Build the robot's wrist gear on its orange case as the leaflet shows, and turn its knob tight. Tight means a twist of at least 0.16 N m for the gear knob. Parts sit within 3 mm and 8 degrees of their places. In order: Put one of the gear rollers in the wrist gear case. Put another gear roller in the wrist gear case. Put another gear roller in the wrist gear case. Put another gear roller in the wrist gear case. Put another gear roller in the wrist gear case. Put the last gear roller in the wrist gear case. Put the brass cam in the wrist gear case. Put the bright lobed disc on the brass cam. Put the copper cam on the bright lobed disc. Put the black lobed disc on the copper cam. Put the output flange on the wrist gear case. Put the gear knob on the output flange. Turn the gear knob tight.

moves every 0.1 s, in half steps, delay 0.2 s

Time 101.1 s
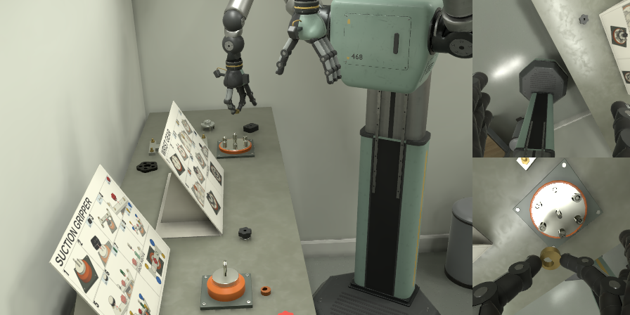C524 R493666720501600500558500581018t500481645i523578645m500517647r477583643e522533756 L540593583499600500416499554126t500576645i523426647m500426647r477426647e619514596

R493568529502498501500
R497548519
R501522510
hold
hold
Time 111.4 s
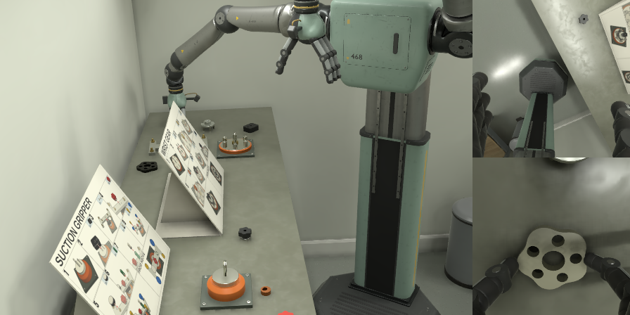C524 R432702788501600499507499400068t500456644i523599633m500542646r477599633e490588750 L540593583500600500416500554126t500576645i523426647m500426647r477426647e619514596

Rt500521497i500494504m500470494r500493505
R505498496t500520497m500471495r500494505
R505478496500498500500i500497502m500472495
R508450495499496502500t500519498i500496503m500473496r500497502e510462514 Le494502501
R517424492499492502500i500496503m500473495r500499501e524442525
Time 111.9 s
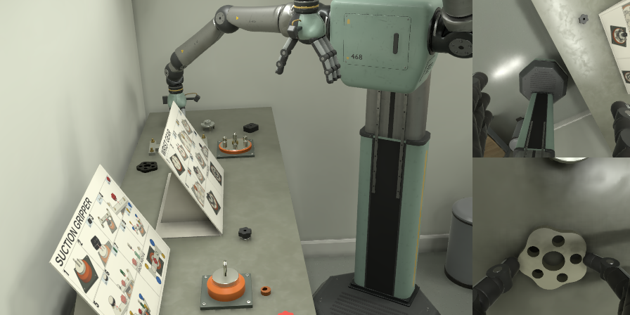C524 R432702787501600499507499400067t500457645i523589640m500542646r477591639e491587751 L540593584500600500416500554126t500576645i523426647m500426647r477426647e619514596

R530408479500488500500i500498501e534430532
R551414454500484500500t500519497i500502499m500472494e548414536
R571432434500482500500
R582460417498480499500
R587482409498480499500
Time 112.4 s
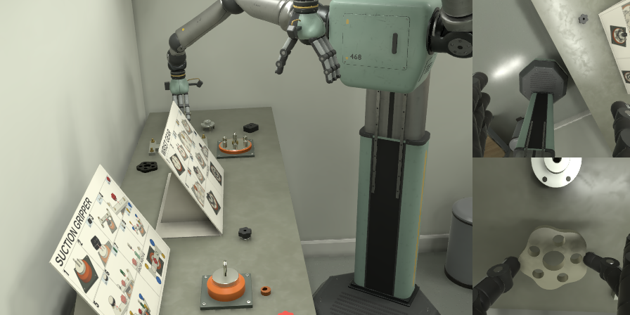C524 R440682780500600500519500402067t500457645i523585642m500542646r477589640e504564761 L540593584500600500416500554126t500576645i523426647m500426647r477426647e620514596

R591494406498480499500
R592498409498480499500
R593498410498482499500e538480515
R596496410498482499500
R593496410498480499500
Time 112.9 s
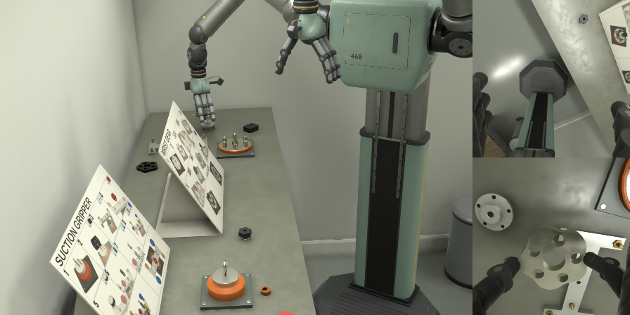C524 R463679755500600500537500407067t500457645i523588641m500542646r477589640e518553766 L540593583500600500416500554126t500576645i523426647m500426647r477426647e619514596

R591500411498480499500
R582512417498482499500
R570526431498484499500
R545540460498490499500e472532496
R518546487e468536494
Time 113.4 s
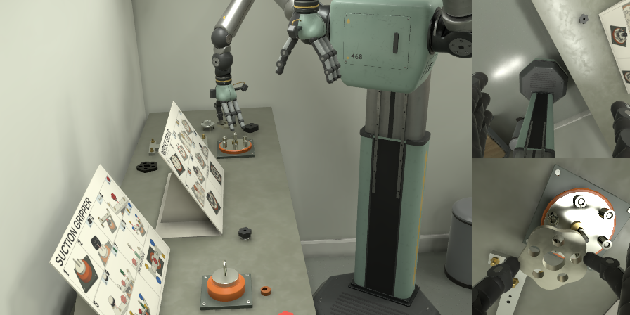C524 R487681731500600500553500415067t500457645i523588641m500542646r477589640e519551766 L540593583500600500416500554126t500576645i523426647m500426647r477426647e619514596

R504530500e479524496
R503508502500500500500e491510496
Re497504498
hold
R503496499
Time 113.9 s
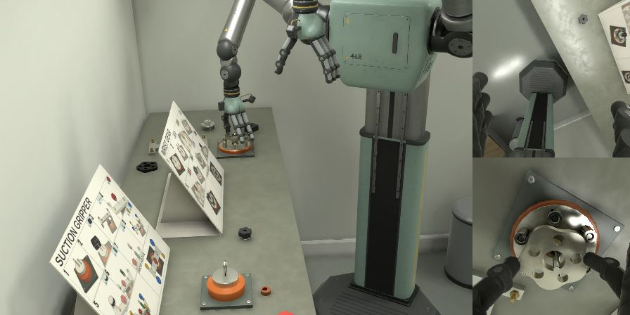C524 R490689728501600500555499417067t500457645i523588641m500542646r477589640e515556765 L540593584500600500416500554126t500576645i523426647m500426647r477426647e619514596

R500500500501498498500
R499502502502498494500
R500504500
R502506501
R504504500
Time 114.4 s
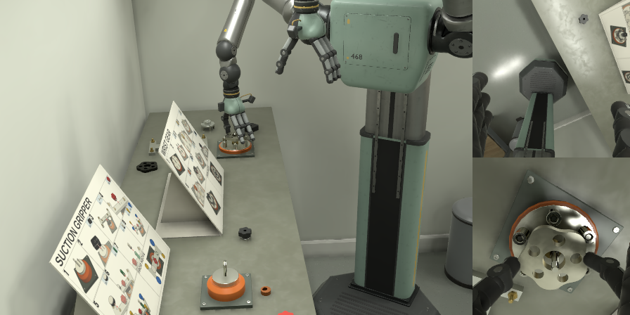C524 R490690728503600500556498417067t500457645i523588641m500542646r477589640e513557765 L540593584500600500416500554126t500576645i523426647m500426647r477426647e619514596

R504504500502500501500
R504506498510500506500
R504506498516500512500
R504506498512498510500
R503504499
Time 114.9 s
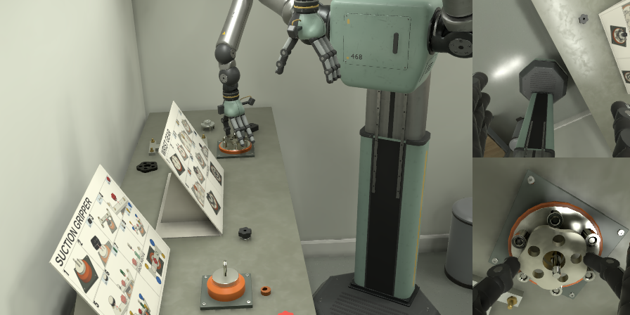C524 R490692727500600505556504417067t500457645i523588641m500542646r477589640e509559763 L540593584500600500416500554126t500576645i523426647m500426647r477426647e619514596

R503502502
R502500504498500499500
R501498506492500495500
R501498503485500490500
R502500501487500491500
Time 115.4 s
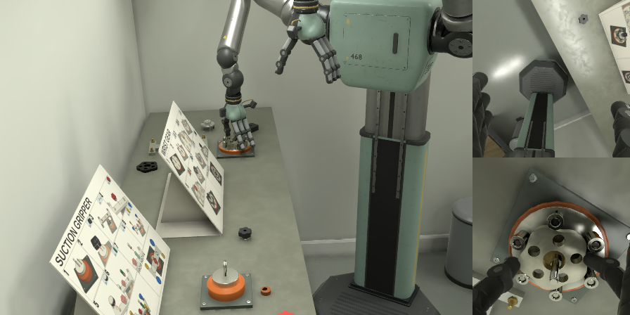C524 R490694728498600508557507418067t500457645i523588641m500542646r477589640e509560763 L540593584500600500416500554126t500576645i523426647m500426647r477426647e619514596

R503504499
R503506499
R503506499
hold
R502498501
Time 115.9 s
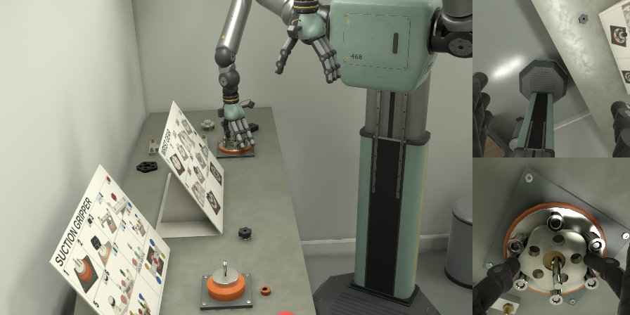C524 R490696728503600500557498418067t500457645i523588641m500542646r477589640e509560763 L540593584500600500416500554126t500576645i523426647m500426647r477426647e619514596

hold
hold
Rt500515498m500477496
R503500499t500506500i500501500m500491500
Rt500499500m500501500
R503498499500500500500
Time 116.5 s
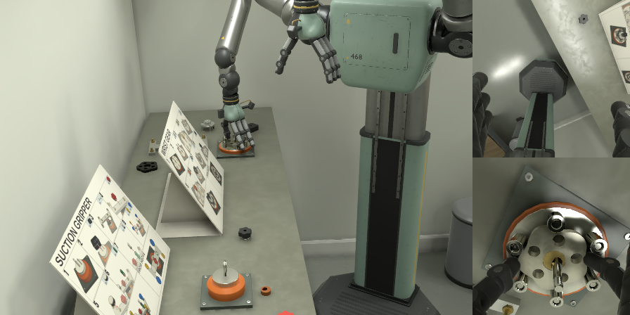C524 R490696728503600501557499418068t500457645i523588641m500543646r477589640e509560763 L540593584500600500416500554126t500576645i523426647m500426647r477426647e619514596

Ri500500501
Rt500499500i500498501
Rt500498500i500499501m500501500
Rt500494500i500503498m500505500r500503498
Rt500493500i500510493m500507500r500507495
Rt500496500i500513490m500504500
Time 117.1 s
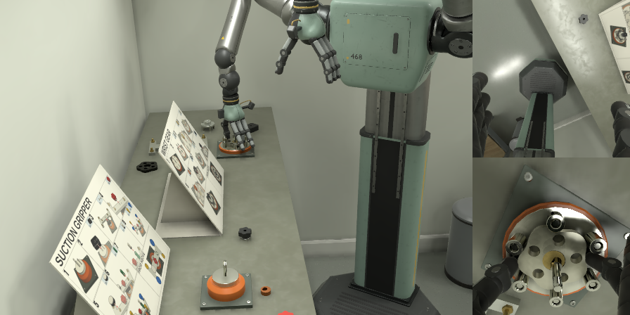C524 R490696727503600501557499418073t500454645i523585643m500545646r477589640e509560763 L540593584500600500416500554126t500576645i523426647m500426647r477426647e619514596

Ri500510493m500501500r500505496
R503494502m500499500r500505496
R503476499500498500500i500504497
R503456492500492500500t500502500i500506494m500498500r500507494e522482510
R505456463500476500500t500506500m500495500
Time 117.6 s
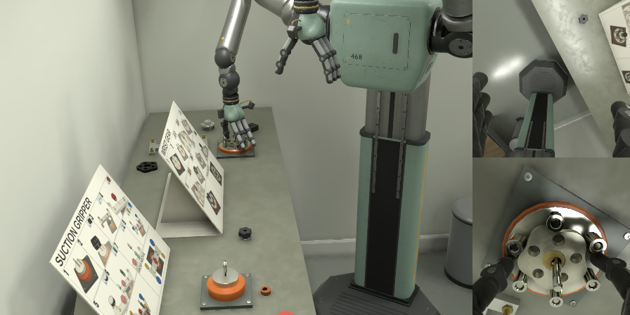C524 R490695728503600501557499418081t500450645i523597634m500549646r477596635e510559763 L540593584500600500416500554126t500576645i523426647m500426647r477426647e619514596

R506470428499460502500t500509500m500492500
R507488400499448502500t500510500m500489500
R506498383498438499500t500508500m500488500r500502498
R507502374498436499500t500507500m500488500
R507502374500436500500t500508500m500488500
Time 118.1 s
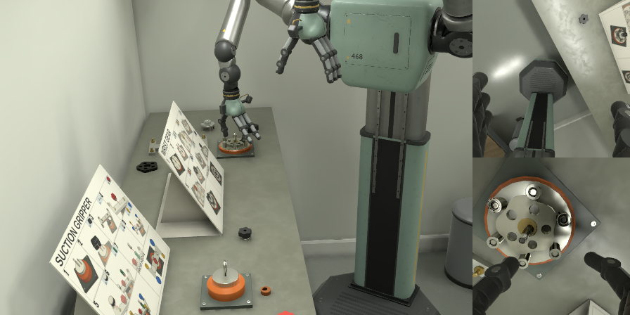C524 R491687710502600501581498442064t500458645i523598633m500540646r477601631e502563758 L540593584500600500416500554126t500576645i523426647m500426647r477426647e619514596

R511502376499438502500t500510500m500495500
R510502373499436502500t500506500m500495500
R508500377499436502500t500505500
R506502376499436502500t500501500m500498500
R507502374500438500500t500507499i500503497m500491498r500501499e457580382
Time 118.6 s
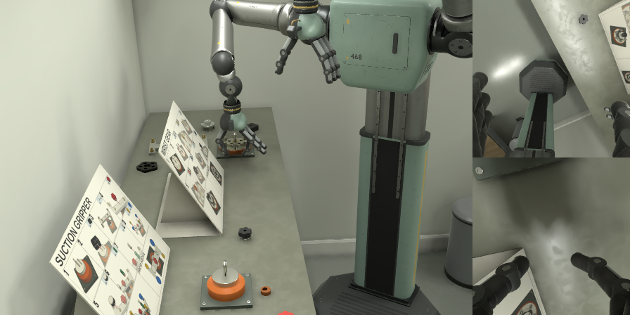C524 R492688675502600501600498500042t500468645i523598633m500528647r477600631e482587738 L540593584500600500416500554126t500576645i523426647m500426647r477426647e619514596

R509502375500438500500t500501500i500504496m500499500r500502498e466558376
R509500375499438502500t500502500m500497500e472526373
R510502373497436501500i500504496m500503501r500504496e479502366
R507500374499436502500t500501500e487480365
R509500375499436502500e498464359
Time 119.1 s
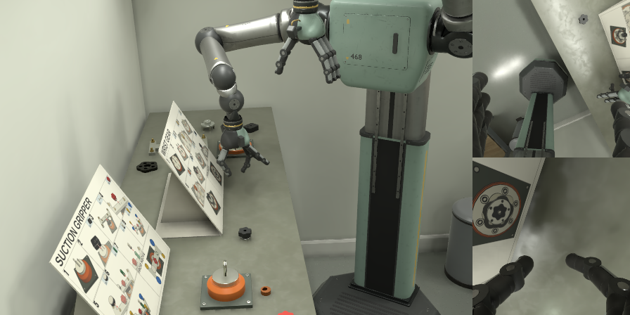C524 R493689644502600501586498551034t500471645i523597634m500524646r477600632e474600711 L540593583500600500416500554126t500576645i523426647m500426647r477426647e619514596

R510500373499436502500e509452363
R509500375499436502500m500501500e522456369
R506500380499438502500i500504497e533474378
R506500390497444501500e538490393
R508500417497456501500
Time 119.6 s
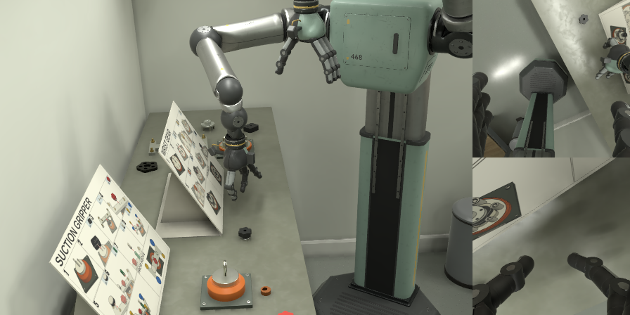C524 R494690606501600501534498594035t500472645i523597634m500526647r477600632e476589666 L540593583500600500416500554126t500576645i523426647m500426647r477426647e619514597

R506500442499468502500i500504496
R505498470499484502500
Ri500504497
Ri500502498
Ri500504497
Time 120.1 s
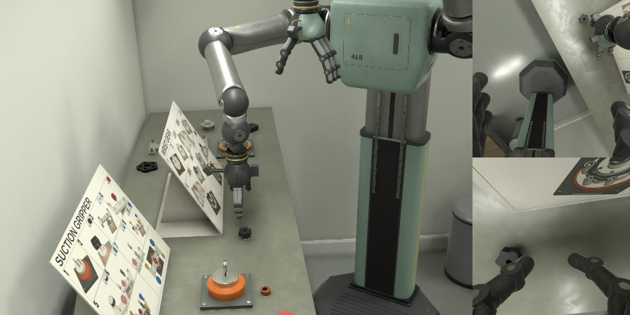C524 R495691588500600501504499600036t500472645i523599632m500526647r477600632e482589654 L540593583500600500416500554126t500576645i523426647m500426647r477426647e619514596

Ri500502498
R503498499i500501499
B502501505
Ri500502498 B509504518
B518509535
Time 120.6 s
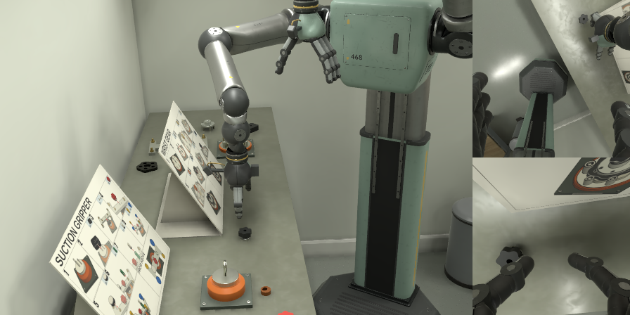C524 R495691589500600501505499600036t500472645i523601630m500526647r477600632e482589654 L540593584500600500416500554126t500576645i523426647m500426647r477426647e619514596

B525514550
B529516558
B530516560
B526514553
B519511540
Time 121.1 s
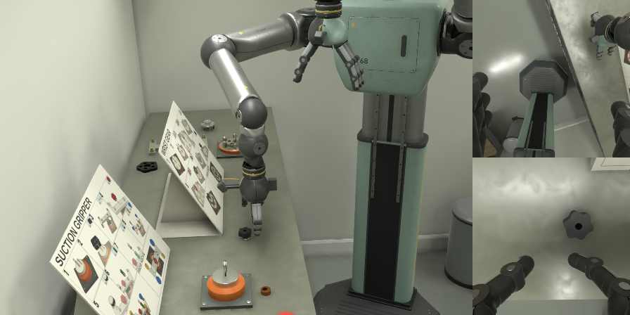C524 R511691555500600501488499599036t500472645i523601631m500526647r477600632e488589613 L556593557500600500408499539126t500576645i523426647m500426647r477426647e634514583

B510506522
hold
hold
hold
hold
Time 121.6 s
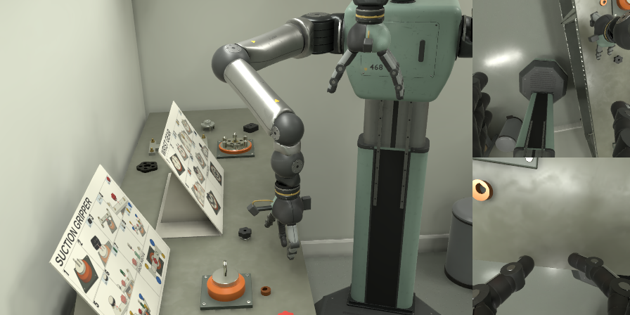C524 R523690538500600501478499598036t500472645i523601631m500526647r477600632e493588598 L569593545499600500405499530126t500576645i523426647m500426647r477426647e642514579

hold
hold
hold
hold
hold
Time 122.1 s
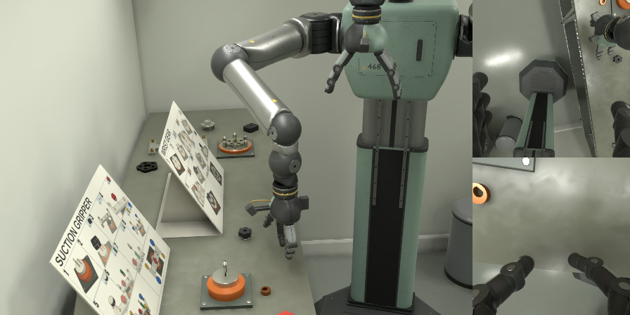C524 R523691538500600501478499598036t500472645i523601631m500526647r477600632e493589598 L568593545500600500405500530126t500576645i523426647m500426647r477426647e641514578

hold
R486502470
R469506437
R457508415
R454508409
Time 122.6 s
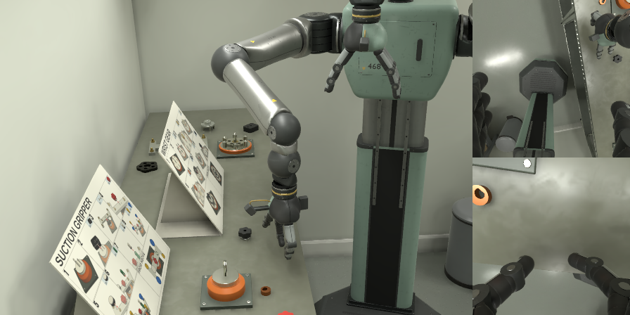C524 R520691534500600501478499598036t500472645i523601631m500526647r477600632e497589594 L568593545500600500405500530126t500576645i523426647m500426647r477426647e641514579

R462506423e584514443
R470502443497500501500e576514456
R483496470
hold
hold
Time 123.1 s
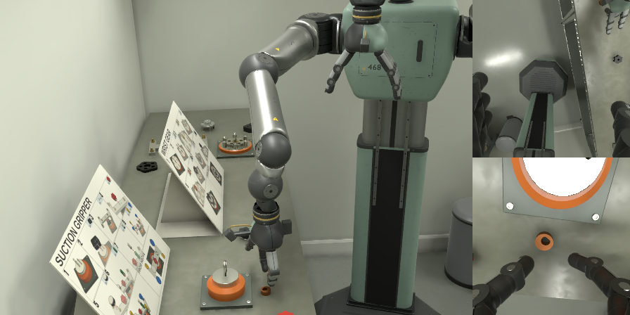C524 R509694513501600501478499598036t500472645i523601631m500526647r477600632e514592582 L568593545500600500405500530126t500576645i523426647m500426647r477426647e641514579

hold
hold
hold
R504498505
hold
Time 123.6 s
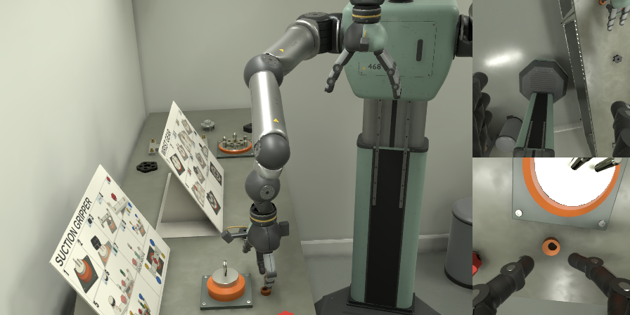C524 R509694513500600500478500598036t500472645i523601631m500526647r477600632e514593582 L568593545500600500405500530126t500576645i523426647m500426647r477426647e641514579

R504496505
hold
hold
hold
R502516504500504500500
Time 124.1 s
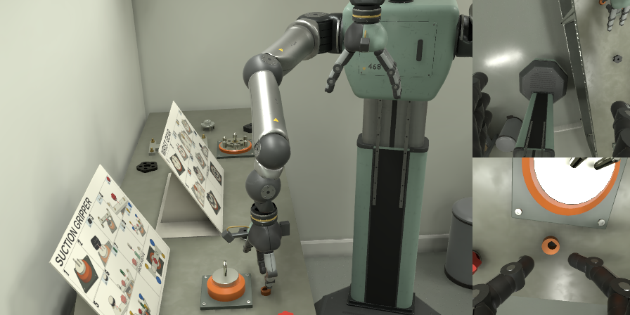C524 R509694513500600500478500598036t500472645i523601631m500526647r477600632e513592582 L568593545500600500405500530126t500576645i523426647m500426647r477426647e641514579

R500534504500508500500t500501500i500502498m500498500r500503497
R500540504t500502500m500497500r500502498
R501532503t500505499i500500499m500492498r500501499
R504520505t500502500i500502498m500498500r500503497
R502506504t500505500m500496500
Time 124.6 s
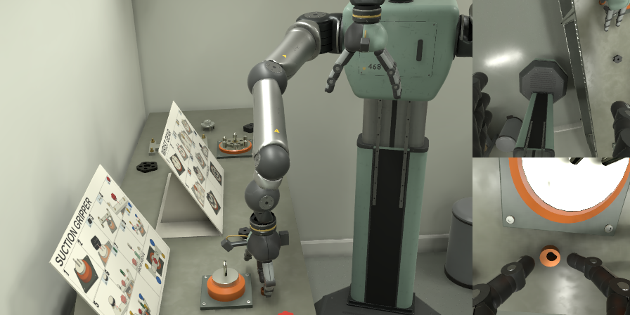C524 R509702513501600501482499598031t500474645i523600632m500523646r477599632e517598581 L568593545500600500405500530126t500576645i523426647m500426647r477426647e641514579

Rm500497501
hold
Rt500504500m500496500
Rt500504500m500496500
Rt500504500
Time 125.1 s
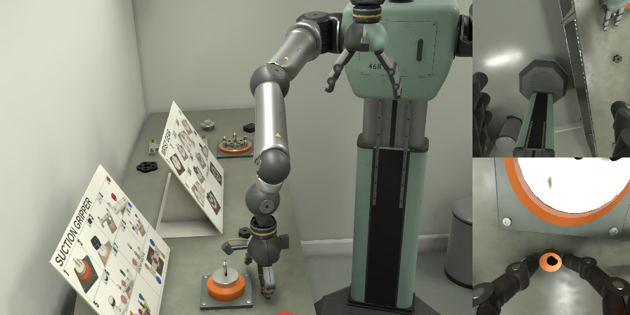C524 R509702513501600500482500598022t500479645i523599632m500519646r477599633e517599581 L568593545500600500405500530126t500576645i523426647m500426647r477426647e641514579

Rt500502500m500496499
Rt500505498i500501499m500490496r500501499
Rt500509496i500497502m500484493r500497502
R503498507i500494505r500495504
R502478511500502500500t500510497i500494504m500485495r500495504
R501458520500504500500i500496503r500497502
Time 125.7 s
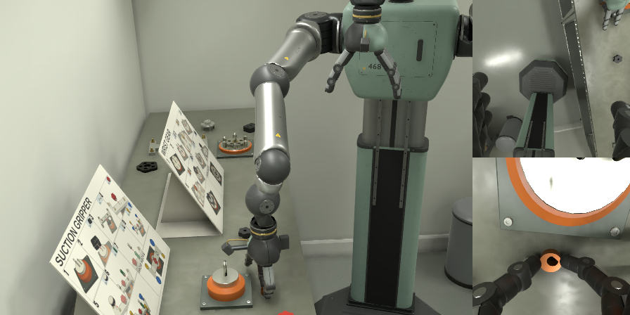C524 R509702513501600500482500598018t500480644i523594636m500516645r477594637e517599581 L568593545500600500405500530126t500576645i523426647m500426647r477426647e641514579

R499460547500508500500i500497502r500498502
R495476578500510500500i500495503r500498501
R492482602500512500500i500497502r500498501
R490488615501514498500i500497502
R492490621501514498500i500497502
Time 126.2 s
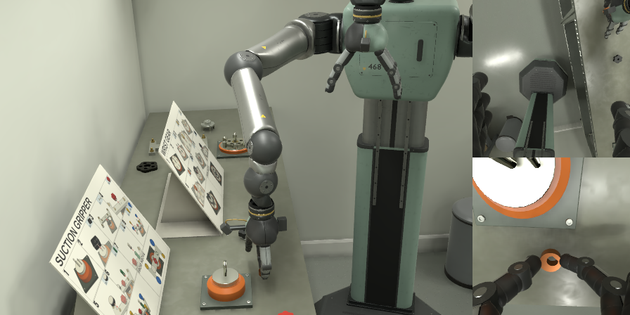C524 R508695528500600500489500599018t500480645i523588641m500516646r477587641e496591595 L568593545500600500405500530126t500576645i523426647m500426647r477426647e641514579

R493490619501514498500i500499501
R492490621503516499500
R491492625503516499500e449492591
R491492625500516500500i500502499
R492490621500516500500
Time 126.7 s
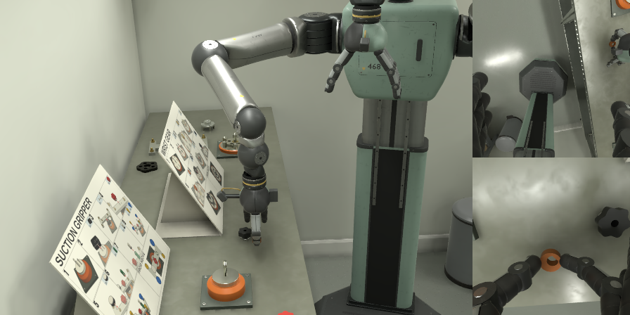C524 R504693562500600500504500600018t500480645i523587641m500516646r477584643e476589622 L568593545500600500405500530126t500576645i523426647m500426647r477426647e641514579

R490492622503516499500
R492492621503514499500
R493492622501514498500
R492490621500514500500
R492490621500514500500
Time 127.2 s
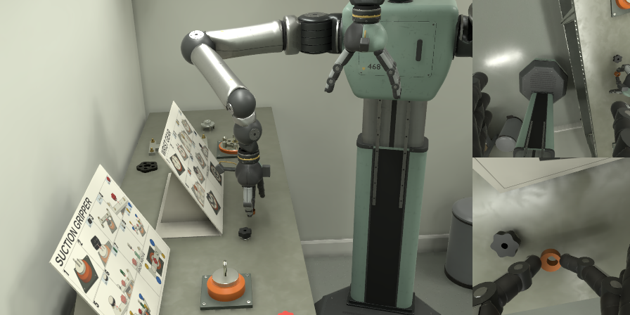C524 R502690595500600500519500598018t500480645i523588641m500516646r477584643e469589653 L568593545500600500405500530126t500576645i523426647m500426647r477426647e641514579

R493492622501516498500
R492492623503516499500
R493492619502514501500
R493492619500514500500e557494641 Le494500501
R492492621500516500500e576494648
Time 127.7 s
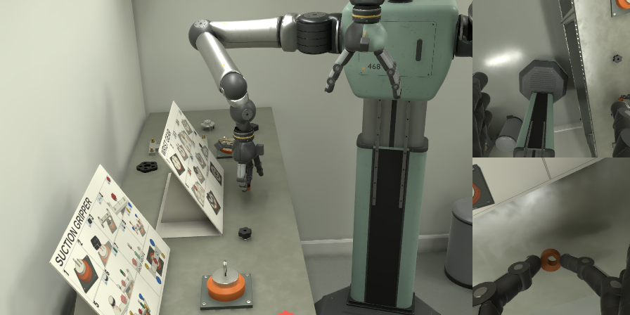C524 R499688628500600500533500595018t500480645i523588641m500516646r477584643e475587690 L568593545500600500405500530126t500576645i523426647m500426647r477426647e641514578

R493492619500516500500e591488637
R492492623503516499500e604482624
R492492621503516499500 Le496504500
R492492621500516500500e618462590
R492492623500516500500e605420563
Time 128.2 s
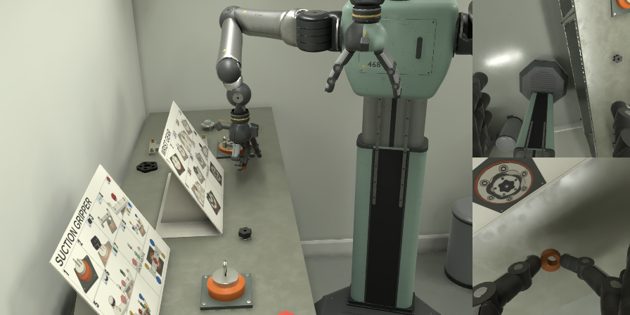C524 R497687661501600500546499589018t500480645i523588641m500516646r477584643e502584727 L568593545499600500405500530126t500576645i523426647m500426647r477426647e641513578

R490488619500514500500e579388529
R488490618501514503500e557382503
R487490620501516503500e538382482
R488490623500516500500e513386461
R488490618499514502500e494410453
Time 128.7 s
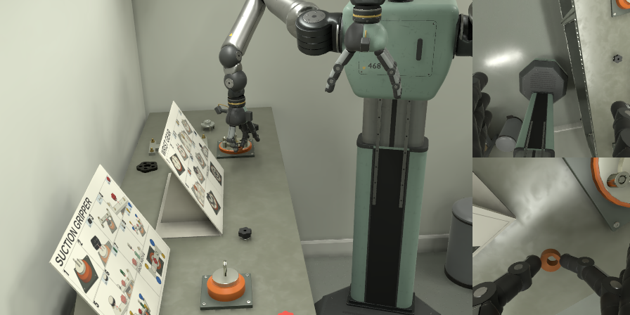C524 R494684694501600500559499581018t500480645i523588641m500516646r477584643e523556733 L568593545500600500405500530126t500576645i523426647m500426647r477426647e641514578

R490490615499514502500e486434455
R493492603499514502500e479458463
R495492582500510500500e476476470
R498494556500506500500e480488480
R499498531502504501500e488496490
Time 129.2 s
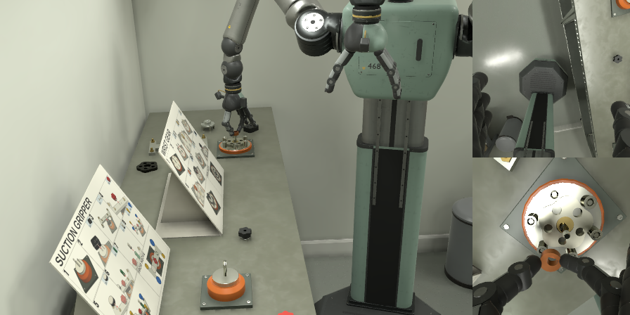C524 R491682723501600500568500573018t500480645i523588641m500516646r477584643e519539722 L568593545500600500405500530126t500576645i523426647m500426647r477426647e641514578

R502498511e495500497
hold
hold
hold
hold
R500500500
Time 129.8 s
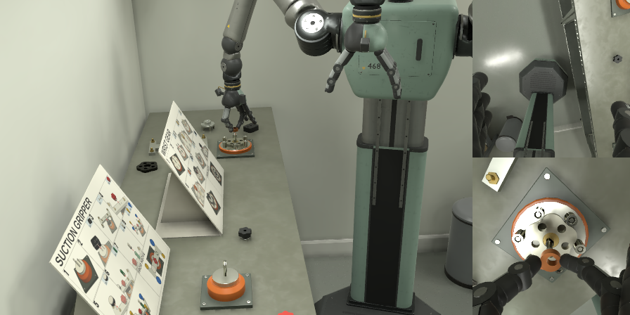C524 R491682727501600500570499572018t500480645i523588641m500516646r477584643e518538721 L568593545500600500405500530126t500576645i523426647m500426647r477426647e641514578

R499500497
hold
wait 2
R503500502
R502504501499498502500e487502494
R502506501e480504490
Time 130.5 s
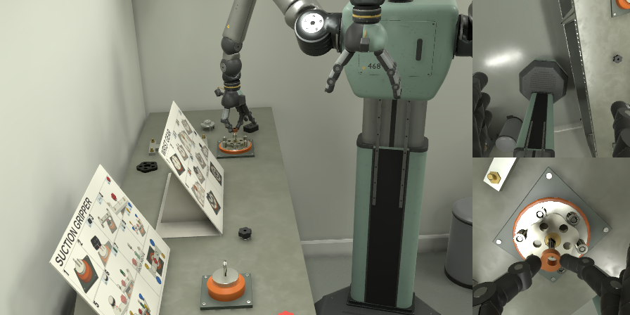C524 R491683726501600501570499572018t500480645i523588641m500516646r477584643e517538721 L568593545500600500405500530126t500576645i523426647m500426647r477426647e641514578

R502508501e480504490
R502508501e480506490
R503508499e480506490
R503508502e480506490
R503508502e479508489
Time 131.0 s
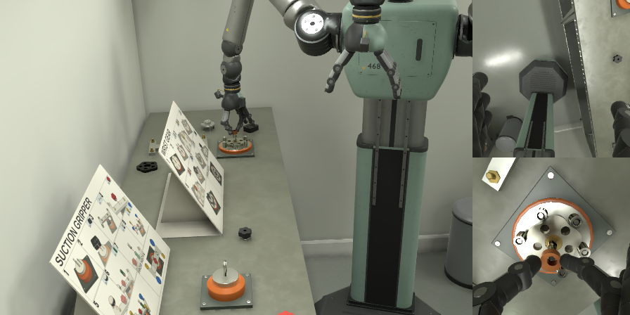C524 R490685726500600500569500572018t500480645i523588641m500516646r477584643e512539718 L568593545500600500405500530126t500576645i523426647m500426647r477426647e641514578

R503508502e479508489
R503508499e480508490
R502508501e480508490
R502508501e480510490
R502508501e483510494
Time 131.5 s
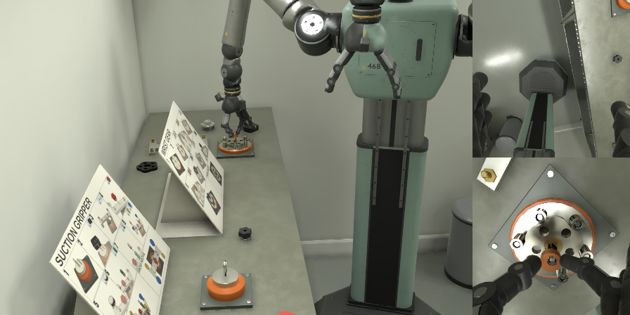C524 R491688726500600500569500572018t500480645i523588641m500516646r477584643e507541715 L568593545500600500405500530126t500576645i523426647m500426647r477426647e641514578

R503508502
R502508501
R502508501
R502506501
R504504500
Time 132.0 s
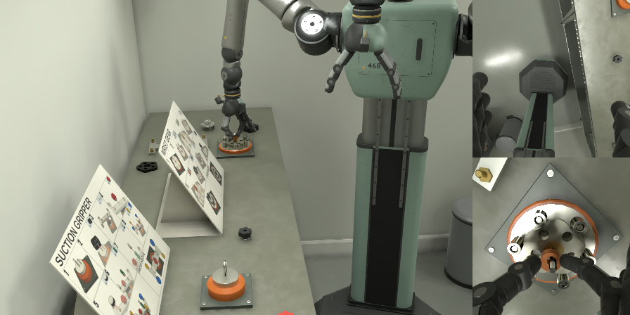C524 R490691726500600500569500572018t500480645i523588641m500516646r477584643e504544715 L568593545500600500405500530126t500576645i523426647m500426647r477426647e641514578

hold
R503500502
R503502502
R502506501
R502508501
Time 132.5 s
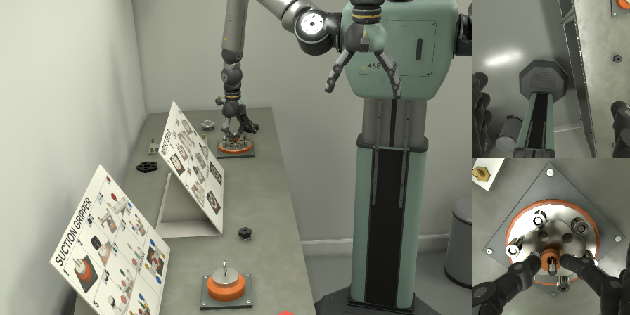C524 R491692726500600500569500572018t500480645i523588641m500516646r477584643e504545715 L568593545500600500405500530126t500576645i523426647m500426647r477426647e641514578

R502508501
R502504501
hold
hold
R502500501t500505498m500493498r500503499
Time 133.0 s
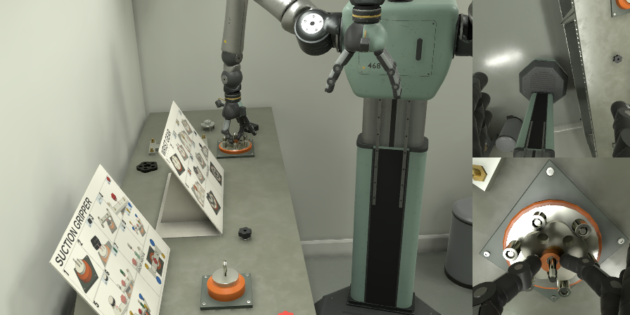C524 R491693726500600500569500572018t500480645i523588641m500516646r477584643e503546716 L568593545500600500405500530126t500576645i523426647m500426647r477426647e641514578

Rt500500501i500501500m500499500r500501500
Rt500499500m500501500
Rm500499500r500498501
Rm500500499
Rt500499500m500501500r500499501
Rt500495500i500502499m500505500r500504498
Rt500494500m500506500
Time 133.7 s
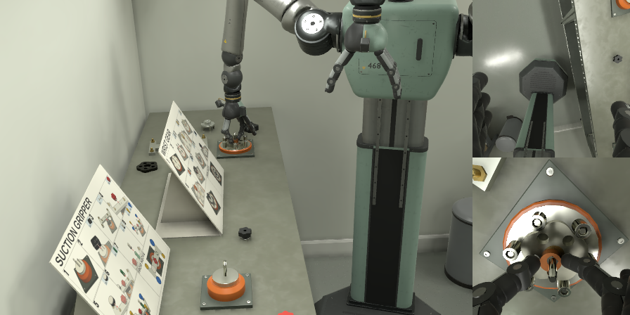C524 R491693726500600500569500572022t500479645i523588640m500519646r477584643e503546716 L568593545500600500405500530126t500576645i523426647m500426647r477426647e641514578

Rt500494500m500506500
Rt500495500m500505500
Rt500496500
R502496501500502500500t500498501i500511491r500511492
R502480501500510500500t500503500i500512490m500495500r500515488
R498460503500522500500t500506499i500506495m500491498r500509493
